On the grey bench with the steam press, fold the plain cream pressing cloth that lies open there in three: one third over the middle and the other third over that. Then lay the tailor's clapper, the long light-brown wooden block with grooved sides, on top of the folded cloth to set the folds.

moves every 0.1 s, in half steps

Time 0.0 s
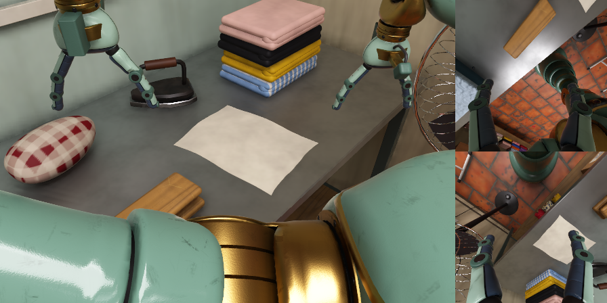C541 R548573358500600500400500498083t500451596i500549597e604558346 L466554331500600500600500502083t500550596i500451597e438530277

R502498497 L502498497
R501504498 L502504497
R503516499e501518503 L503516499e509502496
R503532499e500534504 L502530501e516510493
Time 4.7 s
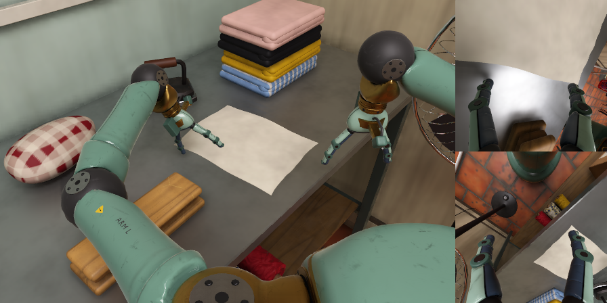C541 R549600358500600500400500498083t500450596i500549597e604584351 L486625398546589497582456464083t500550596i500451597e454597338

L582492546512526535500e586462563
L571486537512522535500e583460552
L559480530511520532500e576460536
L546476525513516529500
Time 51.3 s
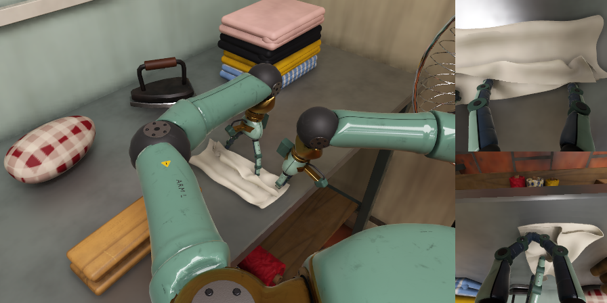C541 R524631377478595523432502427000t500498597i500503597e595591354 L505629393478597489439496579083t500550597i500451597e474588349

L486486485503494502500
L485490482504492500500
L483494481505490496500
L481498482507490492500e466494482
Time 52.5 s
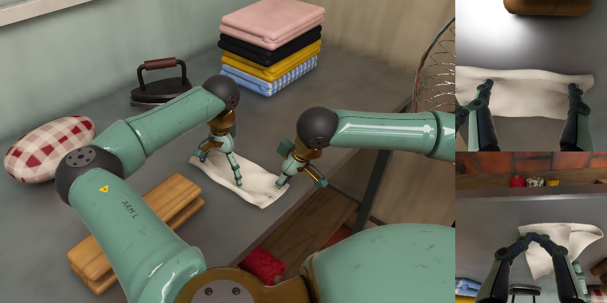C541 R524631377478595523432502427000t500498597i500503597e595590354 L493627383499600499426499567083t500550597i500451597e452588336

L493472491502498497500
hold
hold
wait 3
L503498499
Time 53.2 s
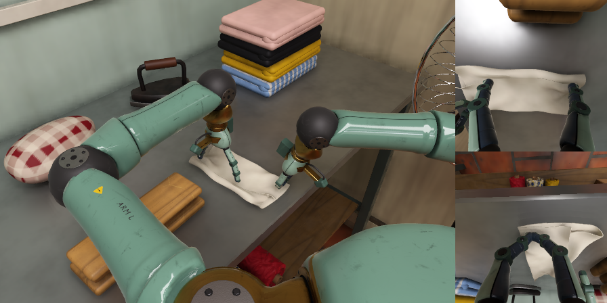C541 R524631377478595523432502427000t500498597i500503597e595590354 L493625382500600500426500567083t500550597i500451597e451587335

hold
hold
hold
R499500497 L497484494
R499496497 L491470488
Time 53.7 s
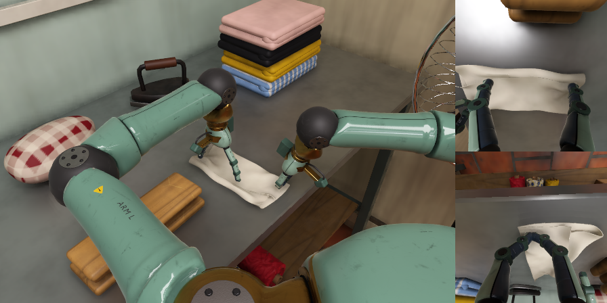C541 R524631377478595523432502427000t500498597i500504597e595590354 L493624382500600500426500567083t500550597i500451597e451587335

R499494495 L484464479500498500500
R497492494 L479464473
R494494490 L468464465
R491498488 L459466455500498500500
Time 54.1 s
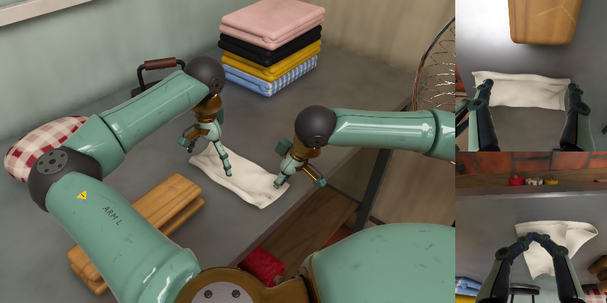C541 R523630376479595523432502427000t500499597i500504598e594590354 L487616377500600500425500566083t500550597i500451597e446584330

R489498487 L455466450
R489496487 L454470447500498500500
R495478485 L449478442500498500500
R505460484498500499500 L445484440500498500500
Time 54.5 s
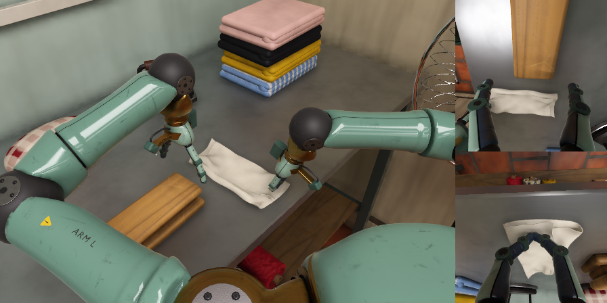C541 R521629373478595523432502426000t500499597i500504598e592589354 L476610365500600500424500565083t500550597i500451597e438584318

R527450486496502495500 L453492446500498500500
R551446488491504492500 L463498457
R569448490486504489500t500501498i500495498 L472500465
R578450490485504486500t500499499i500497499e544466484 L477498472
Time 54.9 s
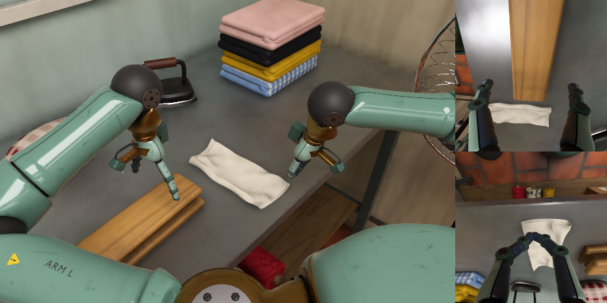C541 R530618371484597516431501428000t500499597i500505598e599583352 L467609355500600500423500564083t500550597i500451597e432585306

R580450491484504484500t500500498i500496498 L478498475
R580450491483506485500t500504497i500492496 L479500473
R580450491483506485500t500505497 L479500473
R575454491485504486500 L480500474500498500500
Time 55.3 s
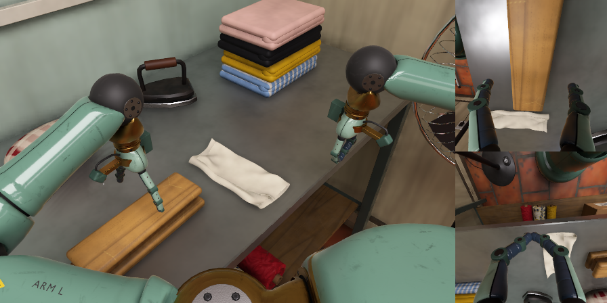C541 R548607369496600504428500431000t500497596i500504597e609577348 L462609350500600500423500564083t500550597i500451597e430586298

R548470494491502492500 L489500484
hold
hold
Rt500504498 L501498498
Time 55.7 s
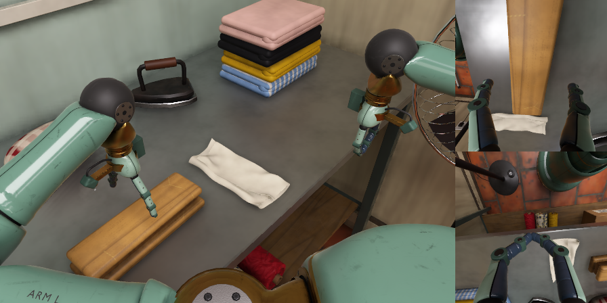C541 R554603368500600500427500431000t500497596i500504597e612575346 L460610348500600500423500563083t500550597i500451597e430586296

L502502497
Ri500494497 L500530496
L499560495
L499564495499500502500
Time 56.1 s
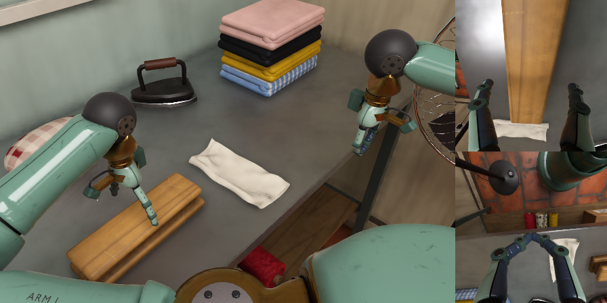C541 R554603368500600500427500431000t500496596i500504597e611575346 L460617348500600500423500563083t500550597i500451597e430587294

L499554497
Rt500504498 L501542498
L503530499
L504516498
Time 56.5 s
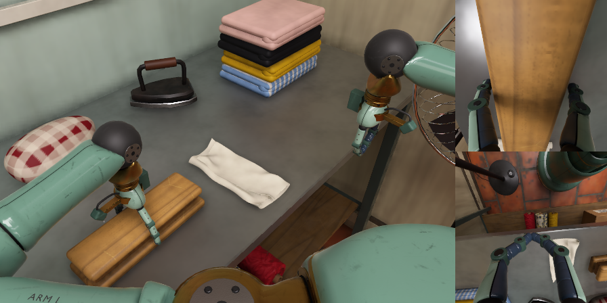C541 R554603368500600500427500431000t500496596i500504597e611575346 L460627348500600500423500563083t500550597i500451597e429588292

Rt500503498
L501498498
hold
Ri500495497 Lt500494502i500509503
L501498498t500480504i500531504
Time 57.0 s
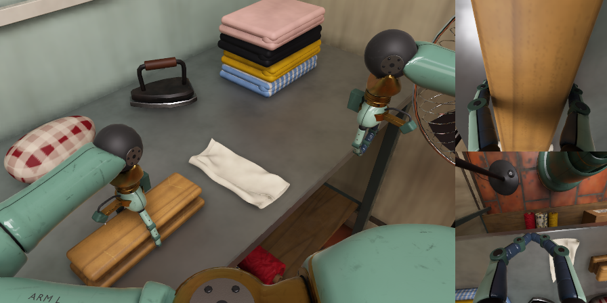C541 R554603368500600500427500431000t500496596i500504597e611575346 L460627348500600500423500563083t500547598i500453597e429588292

Lt500467503i500550498
Lt500466500i500553492
Lt500469499
Rt500503498 Lt500472499
hold
Ri500495498 Li500545493
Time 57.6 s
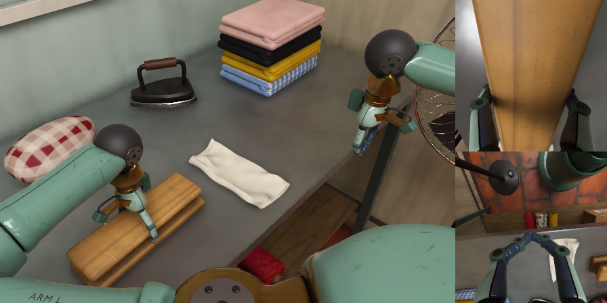C541 R554603368500600500427500431000t500496595i500504596e611575346 L460627348500600499423500563064t500538599i500463598e429588292

hold
L501494498502498501500
L503476502502494501500
L509456508503488499500
L521442515503480499500
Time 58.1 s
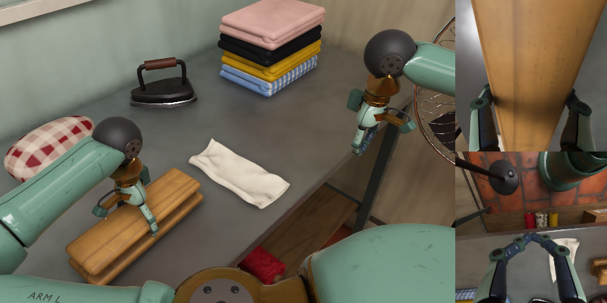C541 R554603368500600500427500431000t500496595i500504596e611575346 L460623349500600500420500560064t500538599i500463598e430588294

L531438523500472500500
L533456527500466500500e510486554
L533478527500466500500e511488548
L533490527500466500500e512492547
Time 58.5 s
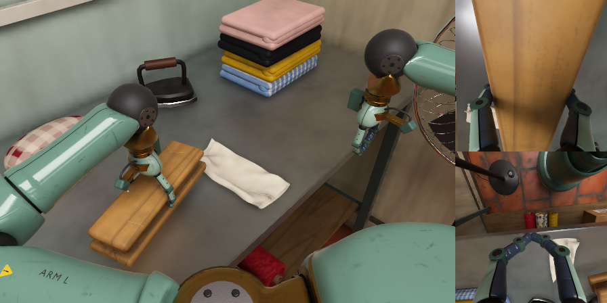C541 R554603368500600500427500431000t500496595i500504596e612575346 L466615354500600500409500542064t500538599i500463598e432586304

L537496529500466500500e515494549
L537496529502466501500
L537496529502466501500
L537498529500466500500
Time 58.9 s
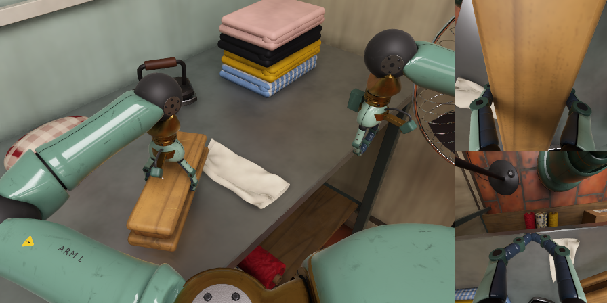C541 R554603368500600500427500431000t500496595i500504596e612575346 L474615360499600500401499517064t500538599i500463598e435585313

L537498529500466500500
L537496529501466498500
L537496529501466498500
L537496529502466501500
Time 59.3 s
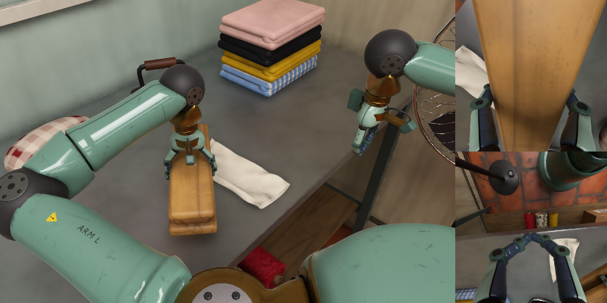C541 R554603368500600500427500431000t500496595i500504596e612575346 L481615367500600500401500490064t500538599i500463598e440584322

Ri500496498 L537496529502468501500
L538496527500468500500
L537496529500466500500
L537498529500466500500e534488536
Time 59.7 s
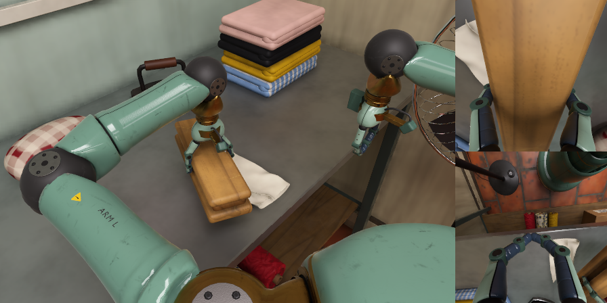C541 R554603368500600500427500431000t500496595i500504596e612575346 L490615375500600500408500462064t500538599i500463598e447583331

L535498528500466500500
L535494528502466501500
L537496529502466501500
L533500527500468500500
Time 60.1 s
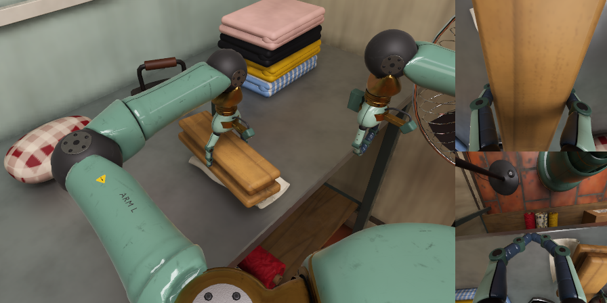C541 R554603368500600500427500431000t500496595i500504596e612575346 L498616382499600500421500439064t500538599i500463598e454582337

L529504522500470500500
L521518515502478501500
Rt500502498 L514532508
L507532504501498498500
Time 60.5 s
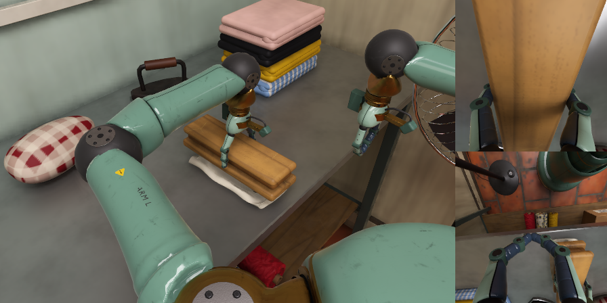C541 R554603368500600500427500431000t500496595i500504596e612575346 L503621386499600500432499427064t500538599i500463598e459584341

L501526498
Rt500503499 L499520497
L499514497
Rt500497501i500502501 L502506497
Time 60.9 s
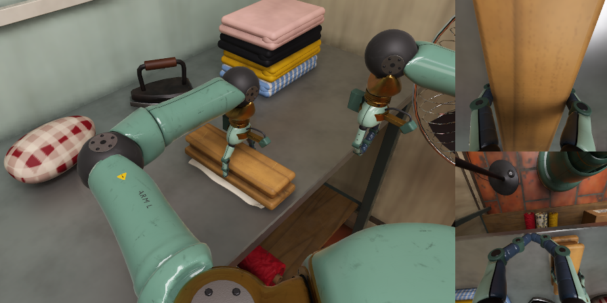C541 R554603368500600500427500431000t500496595i500504596e612575346 L503626386500600500432500427064t500538599i500463598e458587341

Rt500498501
hold
Ri500500501
Rt500501500i500499500 L501496498
Rt500502500i500498500
Rt500500499i500496498
Rt500502499i500494497
